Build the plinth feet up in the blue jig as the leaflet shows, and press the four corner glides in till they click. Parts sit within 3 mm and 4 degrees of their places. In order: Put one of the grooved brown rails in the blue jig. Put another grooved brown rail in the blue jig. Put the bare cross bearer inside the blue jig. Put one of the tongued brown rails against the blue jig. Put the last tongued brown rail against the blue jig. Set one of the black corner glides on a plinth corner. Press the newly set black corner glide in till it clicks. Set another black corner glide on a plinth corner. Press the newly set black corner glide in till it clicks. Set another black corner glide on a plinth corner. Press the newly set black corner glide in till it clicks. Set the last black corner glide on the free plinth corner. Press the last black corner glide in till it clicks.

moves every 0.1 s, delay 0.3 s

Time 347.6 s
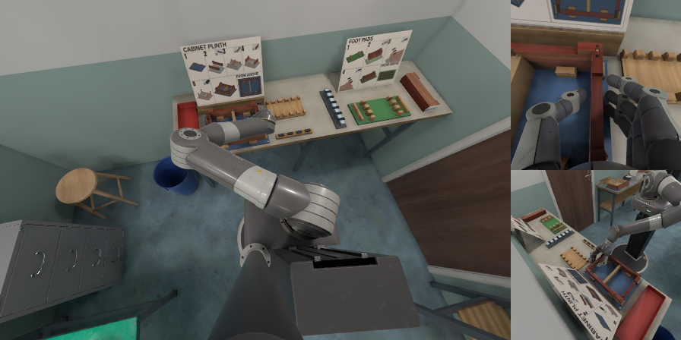C568 R504708419494571570599495514032t500471676i530527678m500526678r470526678e449611313

R516463493
R525472488
R530481485
R525488488
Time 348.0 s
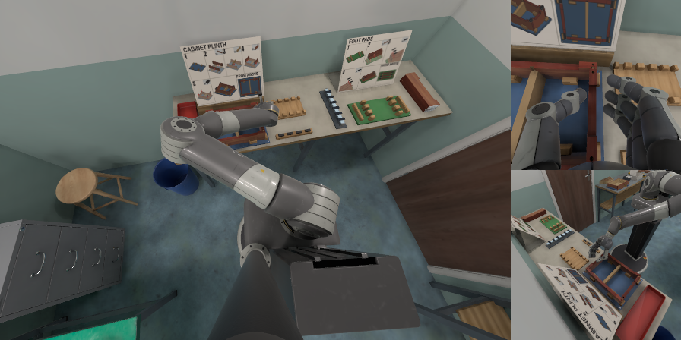C568 R507692417494571571599495514032t500471676i530527678m500526678r470526678e450596312

R515492493
R507496497
hold
hold
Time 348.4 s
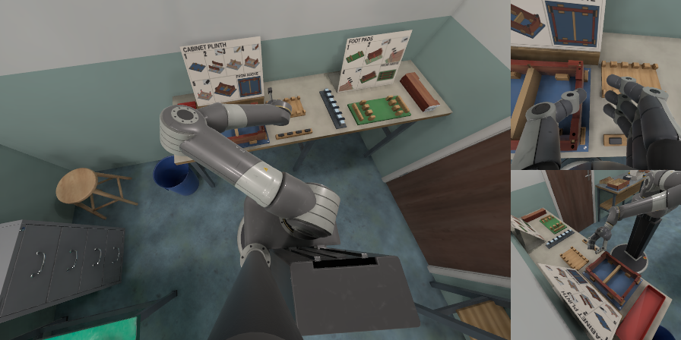C568 R517686412494571571599495514032t500471676i530527678m500527678r470526678e453591314

hold
Rt500497501i500505501m500503501r500505501
Rt500482505i500522504m500518505r500523504
Rt500459506i500555502m500541505r500559500
Rt500444500i500581484m500549501r500575489
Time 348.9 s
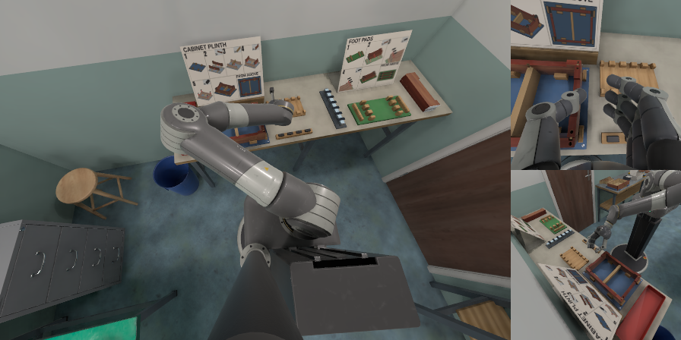C568 R518686412494571570599495514036t500469677i530530679m500529679r470529679e453591314

Rt500453495m500544495r500565480
Rt500472493m500526494r500540478
Rt500487495i500516489r500519486
Ri500511492r500509492
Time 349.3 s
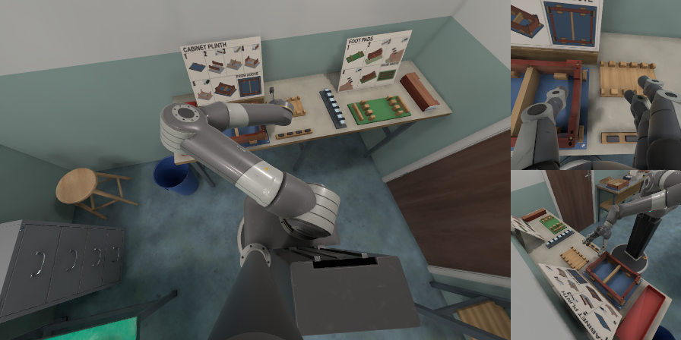C568 R518686412494571570599495514135t500420681i530605671m500578682r470604672e453591314

Rt500497499i500509493
R501500499499503500500t500507499m500492500
R503501498499507500500t500512500m500488500
R504501495499511501500m500489499
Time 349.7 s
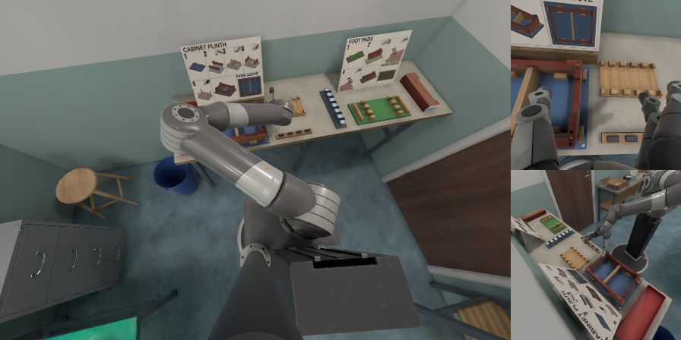C568 R518686412494571570599495514152t500407676i530623659m500590678r470620661e453591314

R505502493498515502500t500509499m500490499
R505502493497517502500t500508500m500489500
R506502493497518502500t500507499m500488500
R506502493497518502500t500507499m500487500
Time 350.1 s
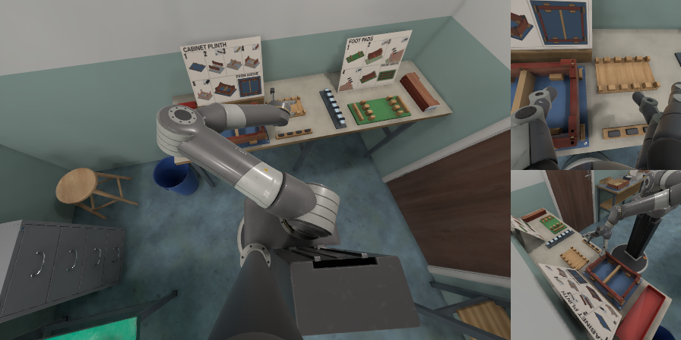C568 R519687409506573568600498494129t500422676i530624657m500573678r470621660e452588310

R507502493497518501500t500507499m500488500
R507502493497518501500t500508500m500488500
R506503493496518502500t500508500m500488500
R506502494496518502500t500509500m500488500
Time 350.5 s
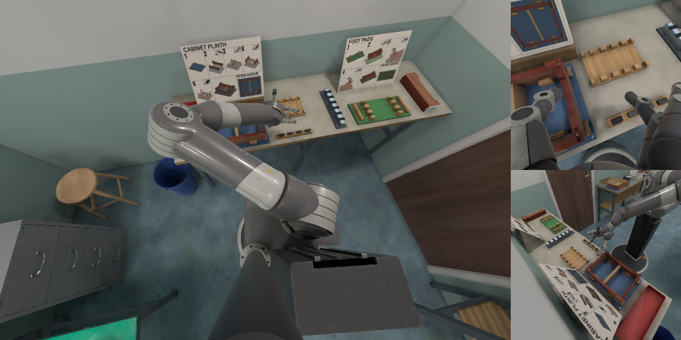C568 R522687407519576563596500471107t500429676i530624657m500560678r470621660e454580307

R507502494497518501500t500510500m500488500
R507502494497518501500t500510500m500488500
R506502493497518502500t500510500m500488500
R507500494497518502500t500510500m500488500
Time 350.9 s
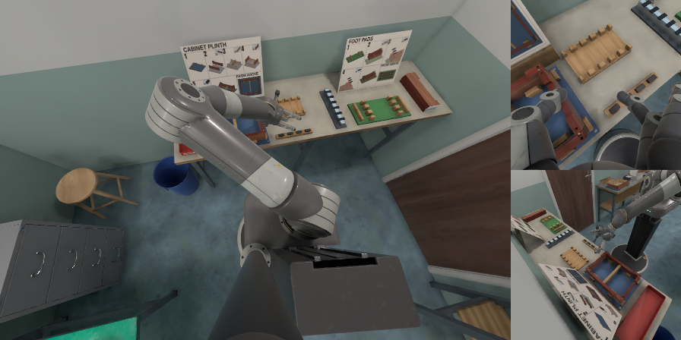C568 R524689404533579552584501446083t500439676i530624657m500545678r470621660e464566311

R507501494496518502500t500511500m500488500
R506502494496518502500t500512500m500495500
R507503494496518502500t500512500m500495500
R506503494496518503500t500512500
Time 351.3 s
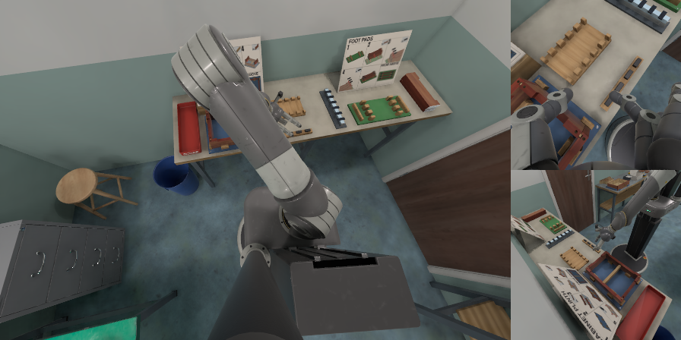C568 R528689402544582536563500422054t500452676i530624657m500529678r470621660e484552321

R506504495497518503500t500512500m500497500e528499519
R505505496497518502500t500512500e530501520
R505504497497518502500t500503499i500499500m500494499r500503497e529503520
R505507496497516502500t500509497i500495504m500483494r500500499e525506519
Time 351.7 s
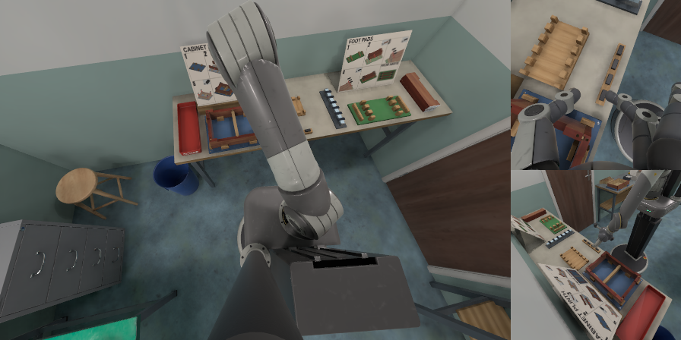C568 R530690400549585521542498409039t500464676i530624657m500526678r470621660e496550328

R507511495497514502500t500502500i500501499m500499500r500504496e521509518
R507520495498510501500t500508498i500498502m500494498r500503497e518513519
R505532496499504501500t500501501i500503498m500510503r500503497e515520523
R503536497t500500501e506522520
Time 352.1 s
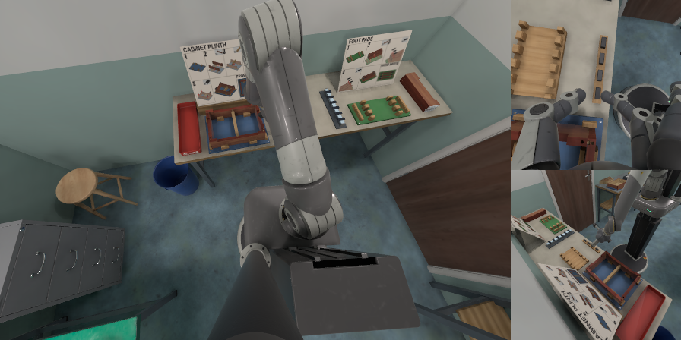C568 R533693398550587505519495402020t500472674i530622659m500515675r470618663e507553336

R501529499r500503497
R499517499m500503501r500505496
R500507499
Rr500506495
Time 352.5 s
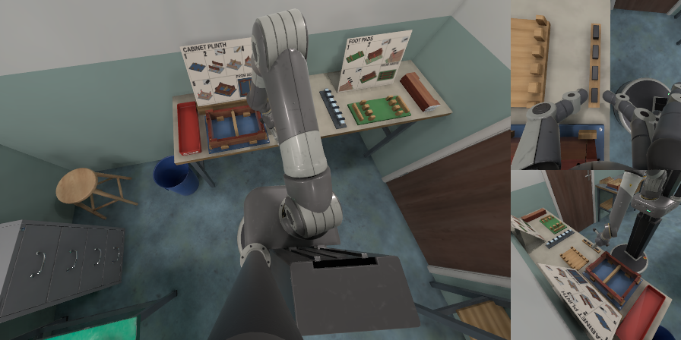C568 R534708397549587502515494401028t500473675i530625657m500525678r470616665e510562344

Rr500505496
Rr500505496
R500505500
R501515500
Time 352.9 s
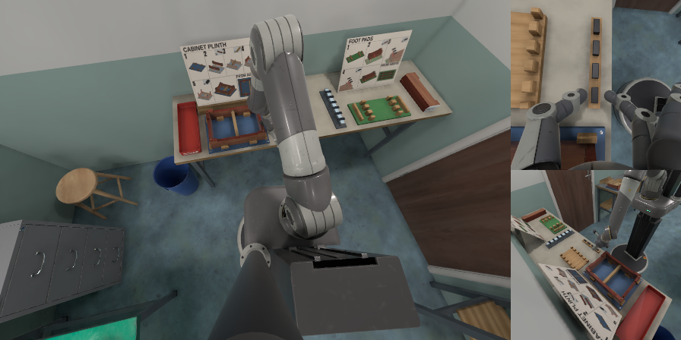C568 R534709397549587503515494401029t500473676i530625657m500525678r470621660e509563345

R501520499r500502498
R500518500
R500512500t500504500m500495500r500502498
R500506500
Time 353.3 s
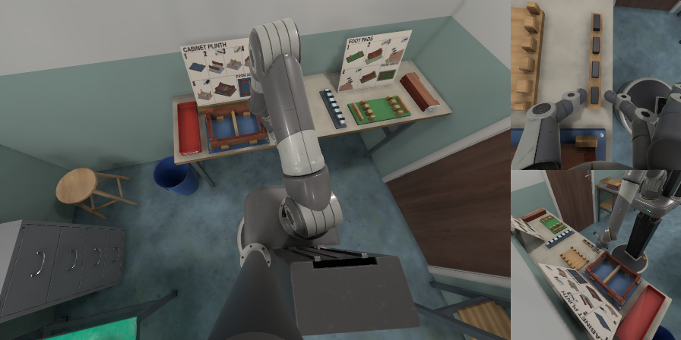C568 R535714397549587502515494401029t500473676i530625657m500525678r470623659e508567347

R500502500t500504500m500495500
Rt500504500m500495500
Rt500504500m500495500
Rt500504500m500495500
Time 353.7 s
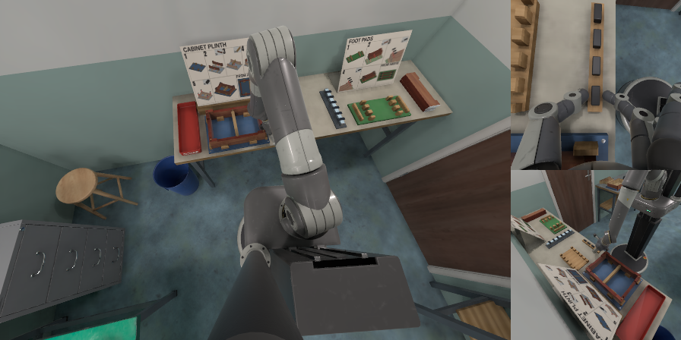C568 R534718397549587503515494401021t500476676i530625657m500521678r470622659e507570349

Rt500504500m500494500
Rt500501500m500498499
Rt500505498i500498502m500490496r500501499
R501498500t500510496i500494505m500482492r500497503
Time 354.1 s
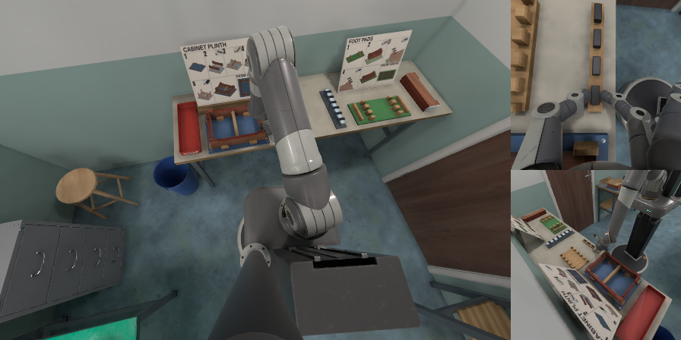C568 R534718397549587503515494401013t500480676i530625657m500517679r470622659e507570349

R500492500t500514494i500491508m500478490r500493506
R500488500t500509497i500492506m500485494r500491507
R500487500t500504498i500492506m500491496r500491507
R500491500i500492506r500493505
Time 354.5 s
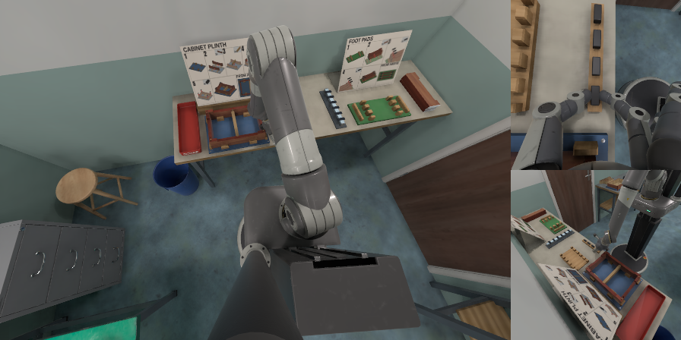C568 R534716397549587503515495401010t500481675i530619662m500515678r470619662e508568348

R500496500t500505498i500492505
Ri500492505m500492497
Rr500498501
Ri500494503r500497501
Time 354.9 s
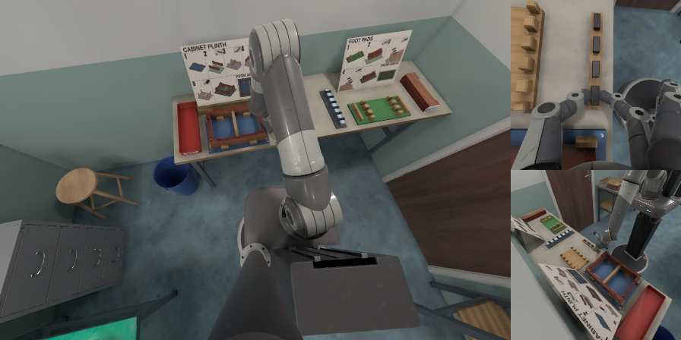C568 R534712397549587503515495401011t500480675i530608670m500515678r470609670e509565347

R499493500500499500500r500497502
R497481499500496500500i500495502r500495503
R493468497500492501500i500495502r500494503
R487458495500490501500i500495502r500498501
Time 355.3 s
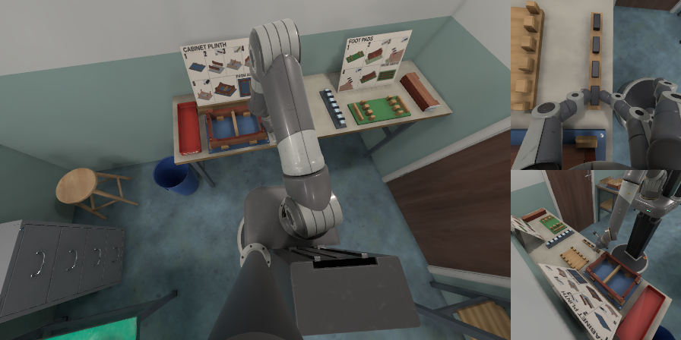C568 R534711397549587503516494401011t500480675i530601673m500515678r470606671e509564346

R482460495500488501500t500506498m500491496r500498501
R477473495500486500500t500508497m500489495r500497501
R470486494499484500500t500509497m500486495r500497501
R463494493499483500500t500511496m500485494r500497501
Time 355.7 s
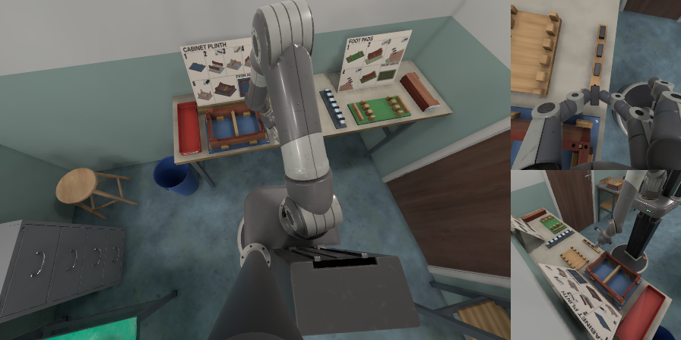C568 R527694395546588512533496406011t500480675i530596676m500515678r470601674e511550336

R460497492500483500500t500512496m500482493r500496501
R458498491500482500500t500513495m500480491
R457498491500482500500r500498501
R457498492500482500500
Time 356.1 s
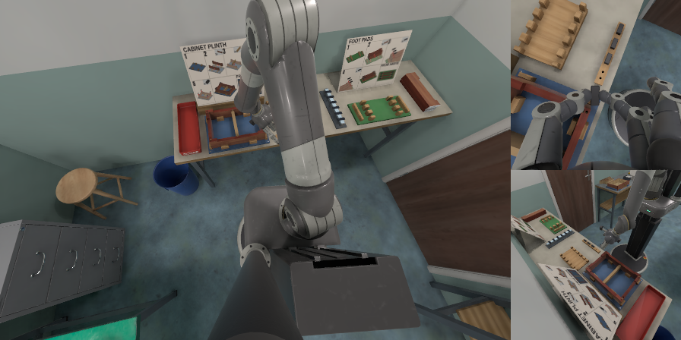C568 R511691391541588523557495418010t500481675i530595676m500515678r470596676e507546329

R457498492500481500500
R457498491500481500500
R457498491500482501500
R457498492500482501500
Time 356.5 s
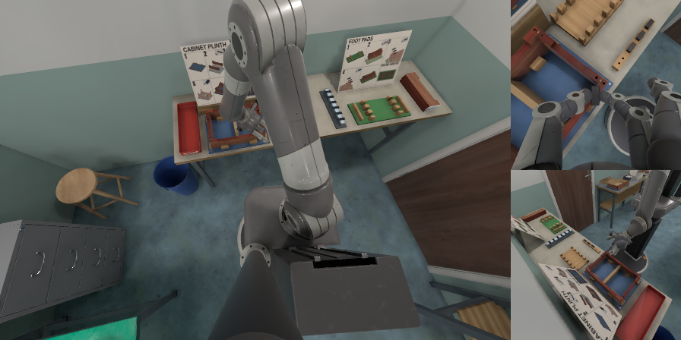C568 R494690388535588533576494435010t500481675i530595676m500514678r470595676e501544324

R457497492500482500500
R456497493500482500500
R457498493500481501500
R457499492500481501500
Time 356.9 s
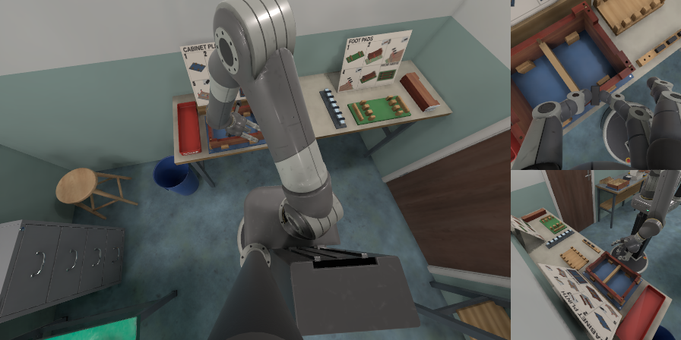C568 R472689383523588542592494462010t500481675i530595676m500514678r470595676e497544320

R457499491500482501500
R457498491500482501500
R460498493500482500500
R464499494500482500500
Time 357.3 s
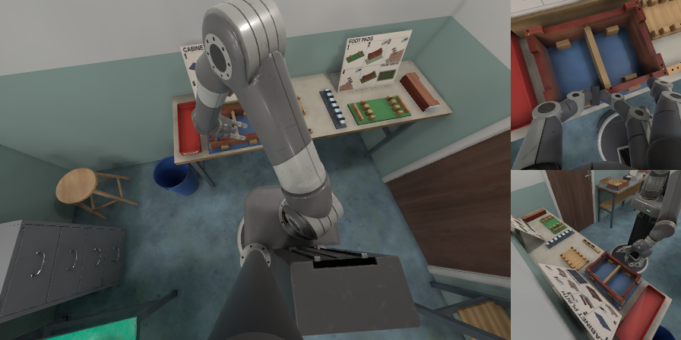C568 R453688379510588547599495489010t500481675i530595676m500514678r470595676e493544319

R470503495500485501500
R479510496500491501500
R487516497
R494518499t500510496i500499501m500483493
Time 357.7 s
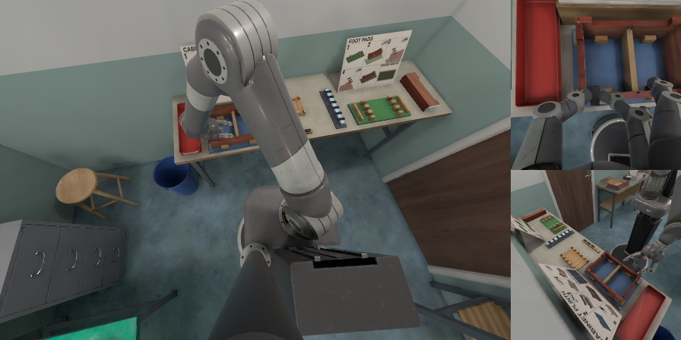C568 R438689376499588547599494513010t500481675i530595676m500514678r470595676e490546319

R499514500t500506498i500498501m500490496r500499500
R501506500t500505498m500492497
Ri500499500
hold
